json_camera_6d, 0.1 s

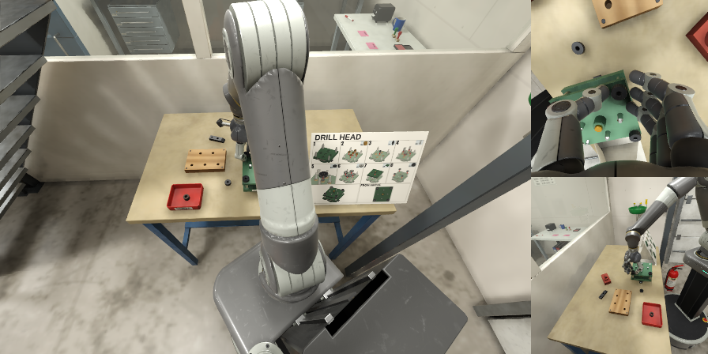R -81 -103 891, 0 57 82, 31 -78 54, 34, tips 0 -29 175, 30 24 177, 0 28 179, -30 23 177. Base. Head -36 55. Camera 795, 0 -57 -82
{"arm": {"position": [-0.081, -0.103, 0.891], "rotation": [-0.951, -0.252, 0.177, 0.308, -0.780, 0.544], "gripper": 0.034, "thumb": [0.000, -0.029, 0.175], "index": [0.030, 0.024, 0.177], "middle": [0.000, 0.028, 0.179], "ring": [-0.030, 0.023, 0.177]}, "base": [0.000, 0.000, 0.000], "head": [-0.629, 0.960]}

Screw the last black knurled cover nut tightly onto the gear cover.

{"arm": {"position": [-0.084, -0.108, 0.881], "rotation": [-0.955, -0.242, 0.170, 0.296, -0.784, 0.546], "gripper": 0.032, "thumb": [0.000, -0.029, 0.176], "index": [0.030, 0.027, 0.178], "middle": [0.000, 0.027, 0.179], "ring": [-0.030, 0.026, 0.177]}, "base": [0.000, 0.000, 0.000], "head": [-0.629, 0.960]}
